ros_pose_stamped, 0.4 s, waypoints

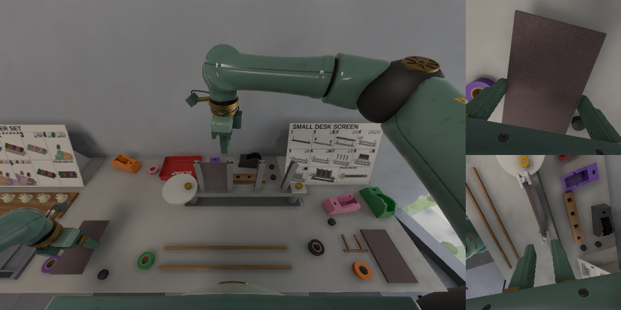R 460 23 348, 0 1 -100, 99 -10 0, 22. L 257 531 59, 0 0 -100, 0 -100 0, 99. Base. Head 0 47. Camera 122 0 670, 68 0 -73, 0 -100 0
right_pose: {position: {x: 0.4597, y: 0.0234, z: 0.3476}, orientation: {x: -0.742, y: -0.670, z: -0.003, w: 0.003}}
right_gripper: {position: 0.0222}
left_pose: {position: {x: 0.2569, y: 0.5312, z: 0.0587}, orientation: {x: -1.000, y: -0.002, z: 0.000, w: 0.002}}
left_gripper: {position: 0.0989}
base: {forward: 0.0000, left: 0.0000, turn_left: 0.000}
head: {pan: 0.001, tilt: 0.821}

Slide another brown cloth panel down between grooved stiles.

right_pose: {position: {x: 0.4602, y: 0.0077, z: 0.3762}, orientation: {x: -0.770, y: -0.637, z: 0.003, w: 0.002}}
left_pose: {position: {x: 0.2677, y: 0.5275, z: 0.0960}, orientation: {x: -1.000, y: -0.001, z: 0.002, w: 0.000}}
left_gripper: {position: 0.0889}
base: {forward: 0.0000, left: -0.0001, turn_left: 0.000}
